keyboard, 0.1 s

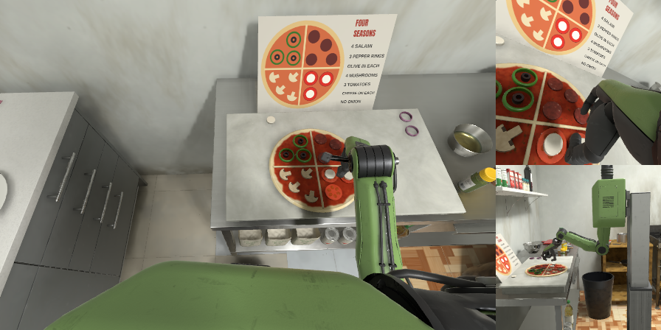R 272 621 334, 0 100 0, 38 0 92, 22, tips 17 21 107, 17 73 108, 6 44 74, -10 40 66. Camera 1623, 0 88 47, 100 0 0

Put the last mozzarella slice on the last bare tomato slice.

> a8 w7 q2
